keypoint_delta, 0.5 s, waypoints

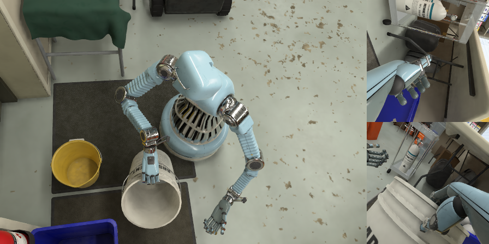R 68 1552 360, 5 100 6, 9 5 -99, 2, tips 17 78 125, 24 99 129, 7 93 129, -11 100 122, -27 114 106. L 378 1615 140, -67 -74 -9, 28 -36 89, 0, tips 66 -133 67, 25 -123 113, 5 -129 120, -14 -121 115, -33 -106 98. Camera 2078, 13 91 39, 99 -14 0

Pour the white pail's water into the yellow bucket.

R463387498505500484498499493t500512496i499490496m499494496r500499500l500499500 L430515509515489486514490488t500500500i500500500m500500500r500500500l500500500
